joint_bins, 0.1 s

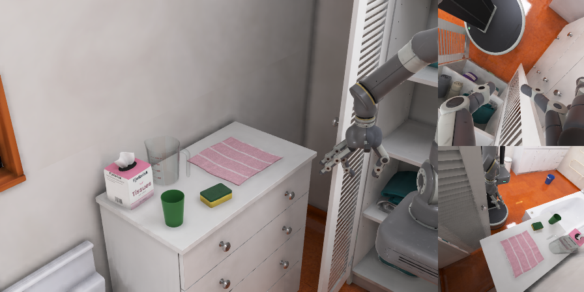R joints 53 -1 31 138 -18 53 -63, 348 -136 930, -7 -4 -100, 86 50 -8, 51, tips 0 -44 176, 30 125 157, 0 30 178, -30 125 157. Torso joints 693. Camera -212 1216 1816, 57 -65 -49, -76 -66 -1

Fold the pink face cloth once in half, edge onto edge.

125 130 130 128 130 125 148 64 128 131 128 128 128 128 128 128 128 128 128 128 128
